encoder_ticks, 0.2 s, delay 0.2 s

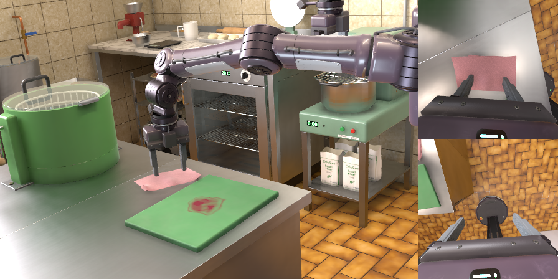R joints 162 4 -124 107 -37 61 -159, 374 30 1152, 0 0 -100, 0 -100 0, 110. L joints 99 27 -129 36 -71 33 75, 651 386 914, 5 -2 -100, -47 -88 0, 66. Torso joints 710. Camera -353 1247 1443, 66 -67 -33, -73 -68 -9
3893,2092,634,3265,1631,2739,239,110,3173,2354,583,2456,1238,2424,2898,66,710

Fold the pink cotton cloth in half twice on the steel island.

3892,2091,633,3264,1632,2739,238,110,3185,2376,594,2495,1199,2396,2924,66,710
